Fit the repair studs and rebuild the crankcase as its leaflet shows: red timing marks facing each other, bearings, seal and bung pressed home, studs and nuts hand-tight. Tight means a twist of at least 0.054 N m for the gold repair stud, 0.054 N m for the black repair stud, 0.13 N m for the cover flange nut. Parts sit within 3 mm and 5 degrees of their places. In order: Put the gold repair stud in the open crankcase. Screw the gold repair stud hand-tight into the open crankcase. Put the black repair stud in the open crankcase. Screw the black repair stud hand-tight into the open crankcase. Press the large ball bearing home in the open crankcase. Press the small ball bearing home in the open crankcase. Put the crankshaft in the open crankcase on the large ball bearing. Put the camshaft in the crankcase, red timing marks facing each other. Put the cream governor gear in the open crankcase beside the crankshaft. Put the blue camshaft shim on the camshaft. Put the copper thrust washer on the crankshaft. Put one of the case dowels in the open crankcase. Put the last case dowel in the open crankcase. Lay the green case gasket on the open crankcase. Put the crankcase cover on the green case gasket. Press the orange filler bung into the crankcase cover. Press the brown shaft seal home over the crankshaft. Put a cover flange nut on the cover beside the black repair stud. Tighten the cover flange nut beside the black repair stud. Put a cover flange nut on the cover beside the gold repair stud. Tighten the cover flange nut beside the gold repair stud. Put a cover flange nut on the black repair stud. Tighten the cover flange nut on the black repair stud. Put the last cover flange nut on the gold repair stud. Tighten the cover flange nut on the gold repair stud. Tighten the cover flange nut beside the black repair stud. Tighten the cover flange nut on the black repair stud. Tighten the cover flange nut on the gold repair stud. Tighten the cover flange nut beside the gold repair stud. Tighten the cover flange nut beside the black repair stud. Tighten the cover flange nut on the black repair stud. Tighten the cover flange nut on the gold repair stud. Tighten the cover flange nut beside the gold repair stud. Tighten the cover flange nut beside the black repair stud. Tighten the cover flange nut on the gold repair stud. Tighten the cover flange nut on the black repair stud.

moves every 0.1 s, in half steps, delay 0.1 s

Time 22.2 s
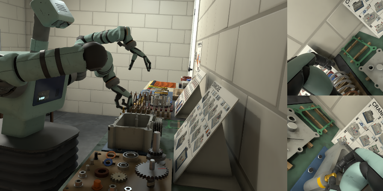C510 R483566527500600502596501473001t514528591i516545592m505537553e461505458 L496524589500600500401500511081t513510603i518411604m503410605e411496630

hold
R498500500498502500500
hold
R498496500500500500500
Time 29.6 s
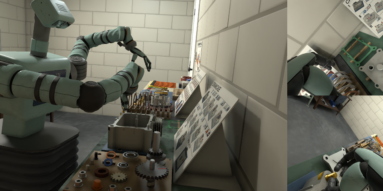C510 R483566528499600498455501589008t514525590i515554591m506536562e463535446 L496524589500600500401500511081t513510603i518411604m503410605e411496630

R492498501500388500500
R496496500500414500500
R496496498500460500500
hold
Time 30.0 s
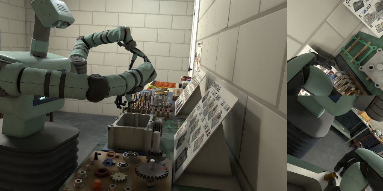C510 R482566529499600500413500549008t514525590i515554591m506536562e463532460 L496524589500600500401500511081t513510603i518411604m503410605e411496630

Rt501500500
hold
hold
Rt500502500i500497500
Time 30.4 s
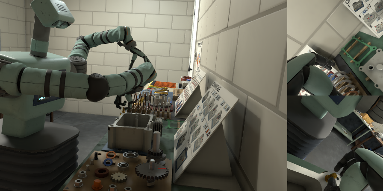C510 R482566528500600499412500548008t515525590i515554591m506536562e463531461 L496524589500600500401500511081t513510603i518411604m503410605e411496630

Rt500504500i501495500
hold
Rt500499500i501495500
Ri500495500
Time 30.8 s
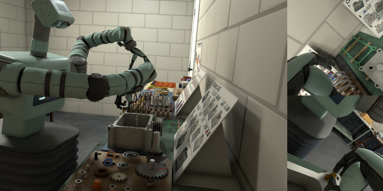C510 R482566528500600499412500548004t515527590i515550591m506536562e463531461 L496524589500600500401500511081t513510603i518411604m503410605e411496630

Rt500498500i500495500
Ri500495500
Rt500501500i500499500
Rt501505499i501497498m500500499
Rt501508497i502494496m500500497
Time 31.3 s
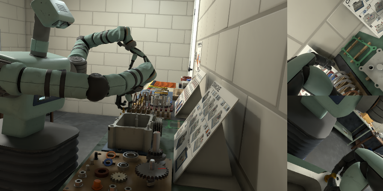C510 R482566528500600499412500548003t515525591i516545592m506536562e463531462 L496524589500600500401500511081t513510603i518411604m503410605e411496630

R498498498500506500500t501510496i502492495
R500498498500546498500t501508496m500500497
R500496496500590498500t501509496i500491495m500500497
R500496494500610498500i497492495
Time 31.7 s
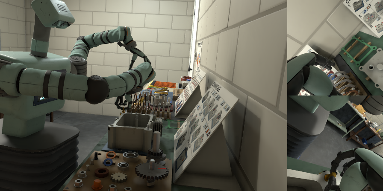C510 R483567529500600498427502568000t514527590i521544591m506536559e463533457 L496524589500600500401500511081t513510603i518411604m503410605e411496630

R500496494502612498500m500500497
R500498496502612498500
R500498496504612500500e496472444
R498496494504612500500m500500498
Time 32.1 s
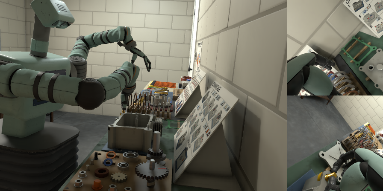C510 R483567528500600497503503600000t514528590i518545592m506536556e463532438 L496524589500600500401500511081t513510603i518411604m503410605e411496630

R494496496502610500500e502446496
R494498496502610498500
R494498496502612498500i500490494m500501499
R492498497502612498500
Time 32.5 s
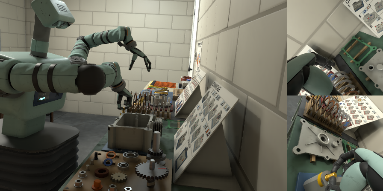C510 R484567527499600499577501563000t514528590i518545592m506537554e463521436 L496524589500600500401500511081t513510603i518411604m503410605e411496630

R494496496500612498500
R494498496500612500500
R494498498500604498500e473440604
R494496498498564498500
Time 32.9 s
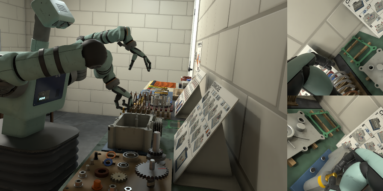C510 R483567527499600501599501484001t515528590i516545592m506537553e461503455 L496524589500600500401500511081t513510603i518411604m503410605e411496630

R494496500498522498500
hold
hold
R496496500500498500500t502506497i502492495
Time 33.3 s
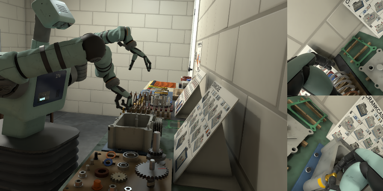C510 R483567526501600500594500465001t515528590i516545592m506537553e458499464 L496524589500600500401500511081t513510603i518411604m503410605e411496630

R496496500500490500500t501502499i501497498
R496496502500452502500t500499500i500501500
R496498504500412502500e532578412
R498498502502394502500t500497500i499501500
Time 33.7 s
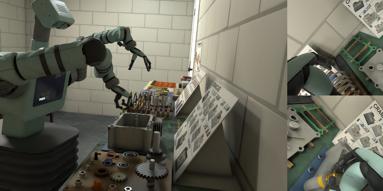C510 R483566527499600500600501491002t515528590i516547593m506537553e460502459 L496524589500600500401500511081t513510603i518411604m503410605e411496630

R498498500502390500500i499502499
R496498498502388500500t500495500i499507499m500500501
R496498500502386500500t500497500i499507499m500499505
R498498502502388500500t500500501m500500505
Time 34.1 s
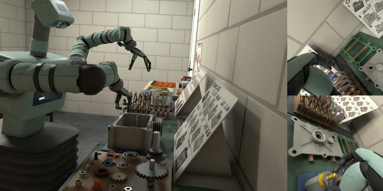C510 R483566527498600499573502568008t515524590i515551592m506537554e463522439 L496524589500600500401500511081t513510603i518411604m503410605e411496630

R500498502502388500500m500500505
R498498502502388500500m500500505
R496496502502390502500t500501500
R494496502502388502500
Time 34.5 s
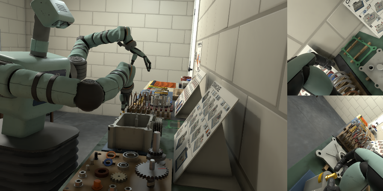C510 R483567528500600498497502600009t515524591i515554592m506537560e463533436 L496524589500600500401500511081t513510603i518411604m503410605e411496630

R494496500502388500500
R494498498500388500500
R492498499500396500500
R494496500500436500500
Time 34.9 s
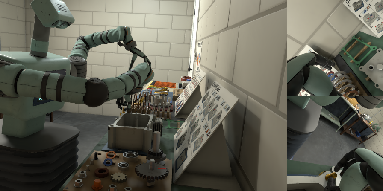C510 R482567528499600500423500563008t515525591i515554592m506537562e463534453 L496524589500600500401500511081t513510603i518411604m503410605e411496630

R496496498498478498500
hold
hold
hold
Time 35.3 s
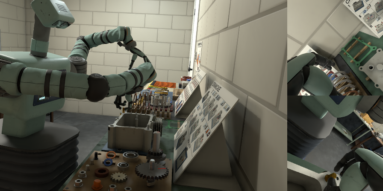C510 R482566528500600500412500548008t515525591i515554592m506537562e463531461 L496524589500600500401500511081t513510603i518411604m503410605e411496630

hold
hold
hold
hold
Rt500502500i500497500
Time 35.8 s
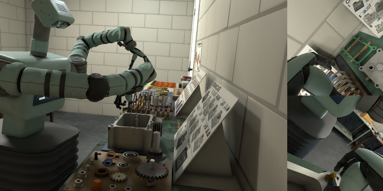C510 R482566528500600499412500548008t515525591i515554592m506537562e463531461 L496524589500600500401500511081t513510603i518411604m503410605e411496630

R496498498t500504500i501495500
hold
R496496498t500499500i501495500
Ri500495500
Ri500495500
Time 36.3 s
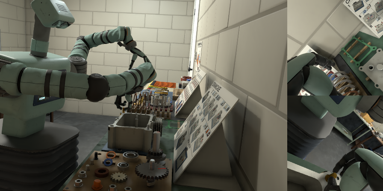C510 R482566528500600499412500548004t515526591i516550592m506537562e463531461 L496524589500600500401500511081t513510603i518411604m503410605e411496630

Ri500495500
Rt500502499i500499499
Rt501505498i501498498m500500499
Rt501509496i501495496m500500497
R498498498500508500500t501510495i502493495
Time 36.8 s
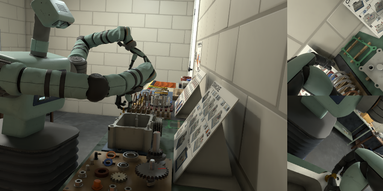C510 R482566528500600499412500548002t515526590i516545591m506537561e463531461 L496524589500600500401500511081t513510603i518411604m503410605e411496630

R498496498500548500500m500500497
R498496498500590500500t501509497i501492496m500500497
R500496496500608500500
R500496496500612500500m500500497e496512416
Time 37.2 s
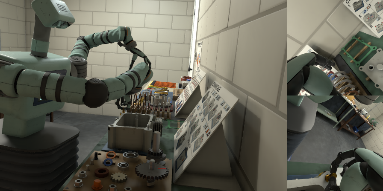C510 R483567528499600498443501582000t514527590i520544591m506537558e463534451 L496524589500600500401500511081t513510603i518411604m503410605e411496630

R498496496502612500500t503509496
R498496496502612498500
R498498496502612498500i497492495m500500498e500452466
R496498494502610500500
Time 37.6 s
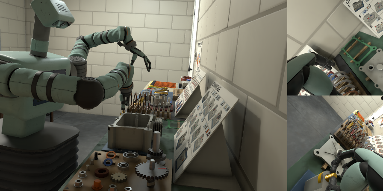C510 R483567528499600498525502597000t513528590i520544591m506537555e463531435 L496524589500600500401500511081t513510603i518411604m503410605e411496630

R496496494502610500500
R496498494500612500500t504508496m500501499
R496498494500612498500
R494498494500612498500
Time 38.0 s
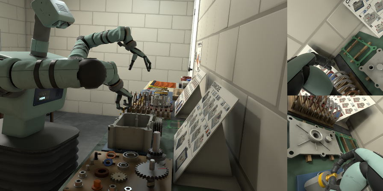C510 R483567527498600500589502545001t514528590i518545592m506537553e463517439 L496524589500600500401500511081t513510603i518411604m503410605e411496630

R494498496498612498500
R494498496498606498500e473440606
R494496498498566498500
hold
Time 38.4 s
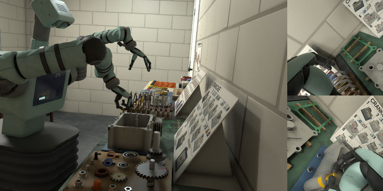C510 R483567527500600501595501469001t516528590i518545592m506538553e460501460 L496524589500600500401500511081t513510603i518411604m503410605e411496630

hold
hold
Rt502506497i500492495
R496498498500490500500t501502499i500497498
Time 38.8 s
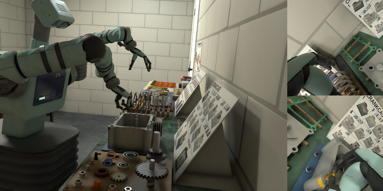C510 R483567527500600501594501465001t516528590i518545592m506538553e459499463 L496524589500600500401500511081t513510603i518411604m503410605e411496630

R496498500500452500500t500499500i500501500
R496498502500412500500t499498500e530574414
R498498502502394500500i500502500
R498498500502388500500t500497500i500502500
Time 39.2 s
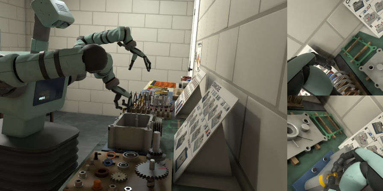C510 R483567527499600500599501510003t516527590i518547592m506538553e462507453 L496524589500600500401500511081t513510603i518411604m503410605e411496630

R498496498502388498500t500495500i500506500m500500501
R498498500502388498500t499498500i498506499m500499505
R498498502500386500500t499500500m500500505
R498498502502388500500i497502500m500500505
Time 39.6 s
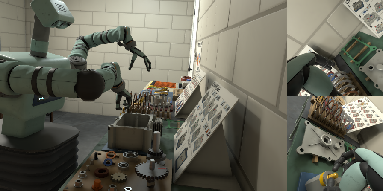C510 R483567528499600499548502588009t515524590i517553591m506537557e463528435 L496524589500600500401500511081t513510603i518411604m503410605e411496630

R498498500502388500500i498501500m500500505
R498498500502388500500e501542544
R496496500502388502500
R492496501500388502500
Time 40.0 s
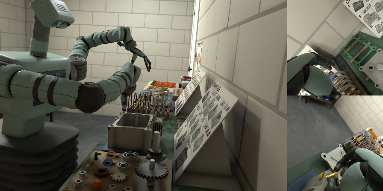C510 R483567528500600499476501597008t515525590i515554592m506537561e463535439 L496524589500600500401500511081t513510603i518411604m503410605e411496630

R492496501500388500500
R494496500500396500500
R496496500500436500500
R496496498498478498500
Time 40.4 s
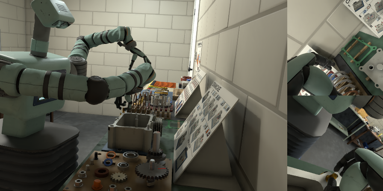C510 R482567528499600500414499552008t515525590i515554592m506537562e463533458 L496524589500600500401500511081t513510603i518411604m503410605e411496630

hold
Rt500500501
hold
hold
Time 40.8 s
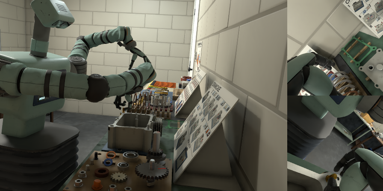C510 R482567528500600499412500548008t515525590i515554592m506537562e463532461 L496524589500600500401500511081t513510603i518411604m503410605e411496630

Rt500505500i500495500
hold
Rt500500499i501495500
Rt500498499i501495500
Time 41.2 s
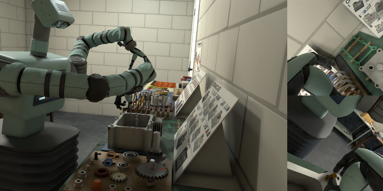C510 R482567528500600499412501548005t515527591i515550592m506537562e463532461 L496524589500600500401500511081t513510603i518411604m503410605e411496630

Ri501495500m499500501
Ri500495500
hold
Rt500504499i500498498m500500499
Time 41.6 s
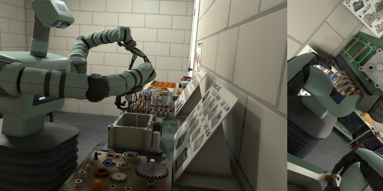C510 R482567528500600499412501548004t515524590i516545592m505537562e463532461 L496524589500600500401500511081t513510603i518411604m503410605e411496630

Rt501507498i501495497m500500497
Rt501511496i502492495
R498498498500526500500t501509496m500500497
R500498498500572500500t501510496i502491495m500500497
R502498498500602500500
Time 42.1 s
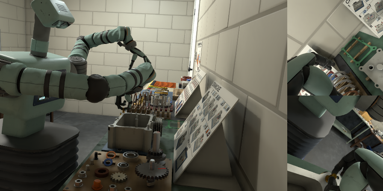C510 R482567528500600499416501555001t515527590i516544591m505537559e463532458 L496524589500600500401500511081t513510603i518411604m503410605e411496630

R502498496500610500500m500500497
R500498496502612500500
R500498496502612498500e495480432
R500498494502612500500m500500498
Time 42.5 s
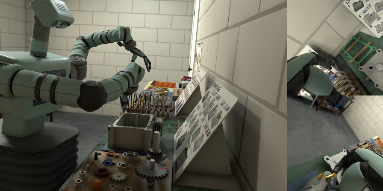C510 R483567528499600498482501598001t515527590i516544592m505537556e463534440 L496524589500600500401500511081t513510603i518411604m503410605e411496630

R498498494502612500500
R496498494502610500500e503442512
R496498496502612500500m500501498
R494498496500612498500
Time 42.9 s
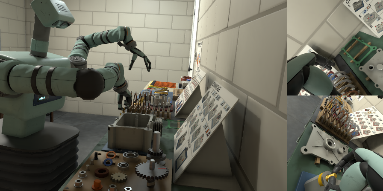C510 R483567528499600500563501578001t515528590i516545592m505537554e463523435 L496524589500600500401500511081t513510603i518411604m503410605e411496630

R494498496500612498500
R494498496500612498500
R492498497498612498500
R494498498498586498500e476456588
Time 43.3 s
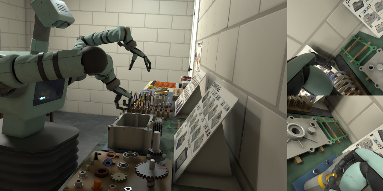C510 R483567527499600501600501504001t515528590i516545592m505538553e462506452 L496524589500600500401500511081t513510603i518411604m503410605e411496630

R494496498498540498500
hold
R496498498500502500500
hold
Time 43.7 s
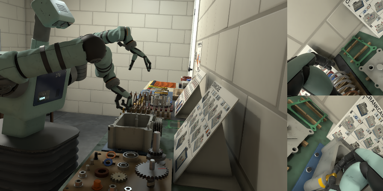C510 R483567527500600501594500465001t515528590i516546592m505538553e459500463 L496524589500600500401500511081t513510603i518411604m503410605e411496630

Rt500504498i501495497
R496498500498496500500t500499500i500499500
R496498500500472500500i500501500
R496498500500430500500t500498500i500502500
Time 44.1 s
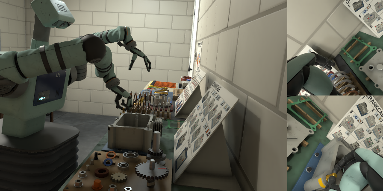C510 R483567527500600501594500466002t515528590i515546592m505538553e459500463 L496524589500600500401500511081t513510603i518411604m503410605e411496630

R496498500500400500500t500498500i500502500
R498498500500390500500t500497500i500502499
R498498500500388500500t500496500i499507499m500499504
R498498500502388500500t500499500m500498506
